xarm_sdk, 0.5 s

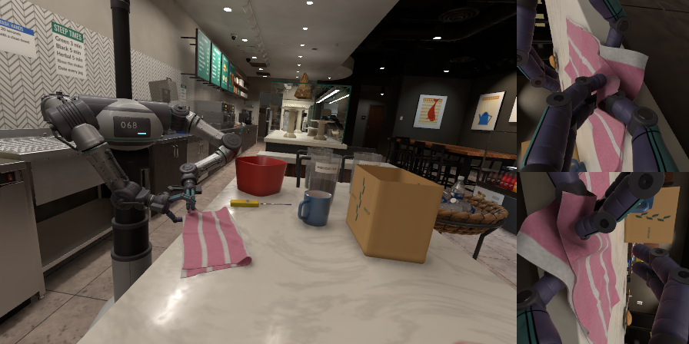R 391 88 900, 48 84 -24, 12 21 97, 43, tips 0 -27 96, 8 27 97, -8 27 97. L 356 105 894, 87 -32 -38, -36 13 -92, 0, tips 0 2 97, 8 -3 98, -8 -1 98. Camera 1007 -164 1176, -76 61 -22, 61 79 8
right.set_servo_cartesian([390.9, 87.7, 899.8, 103.9, -0.1, 150.1])
right.set_gripper_position(438)
right.move_thumb(0.0, -27.3, 95.8)
right.move_index(7.6, 26.7, 96.8)
right.move_middle(-7.6, 26.9, 96.8)
left.set_servo_cartesian([356.4, 105.3, 893.6, -112.5, 0.1, -110.1])
left.set_gripper_position(0)
left.move_thumb(0.0, 1.5, 97.2)
left.move_index(7.6, -2.7, 97.7)
left.move_middle(-7.6, -0.6, 98.0)

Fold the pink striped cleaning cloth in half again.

right.set_servo_cartesian([391.3, 88.1, 900.7, 103.9, -0.1, 150.8])
right.set_gripper_position(429)
right.move_thumb(0.0, -27.6, 96.3)
right.move_middle(-7.6, 26.4, 96.7)
left.set_servo_cartesian([358.0, 105.4, 895.2, -111.8, 0.1, -109.8])
left.set_gripper_position(4)
left.move_thumb(0.0, -17.6, 84.9)
left.move_index(7.6, 11.9, 89.3)
left.move_middle(-7.6, 15.2, 88.7)
